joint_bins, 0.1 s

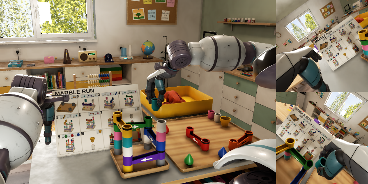R joints 150 32 -97 105 75 -79 74, 779 -8 240, 0 0 -100, 100 0 0, 29, tips 21 34 153, 34 82 154, 9 83 154. L joints 116 74 -62 101 81 -60 12, 807 446 205, 20 -6 -98, -94 26 -21, 119, tips 22 14 152, 30 -130 154, 6 -130 154. Torso joints 271. Camera -97 578 604, 83 -47 -29, -49 -87 1

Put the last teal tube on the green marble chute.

127 125 129 126 128 127 129 29 128 128 128 128 128 128 128 128 128 128 128 128 128 128 128 128 255 128 128 128 128 128 128 128 128 128 128
